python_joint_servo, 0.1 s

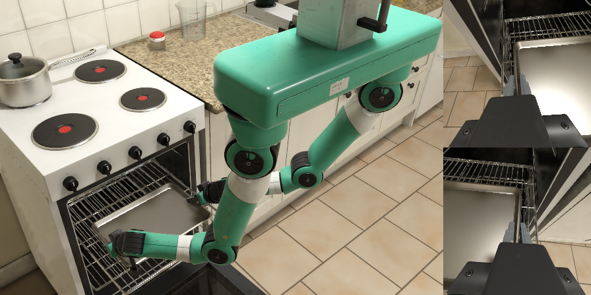R joints -47 21 55 -45 -46 67, 427 80 608, 74 6 -67, 7 -100 -1, 12. L joints 39 6 77 37 -47 -52, 411 397 610, 75 4 -66, 7 -100 1, 12. Torso joints 214. Base. Camera -513 677 1643, 64 -49 -59, -61 -79 0
right.servo_j([-0.825, 0.367, 0.958, -0.778, -0.807, 1.165])
right.gripper.move(0.012)
left.servo_j([0.686, 0.104, 1.346, 0.639, -0.823, -0.902])
left.gripper.move(0.012)
torso.move(0.214)
base.move(0.000, 0.000, 0.000)

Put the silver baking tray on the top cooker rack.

right.servo_j([-0.836, 0.364, 0.961, -0.783, -0.820, 1.164])
right.gripper.move(0.000)
left.servo_j([0.684, 0.089, 1.358, 0.631, -0.814, -0.902])
left.gripper.move(0.000)
base.move(0.020, 0.003, 0.000)
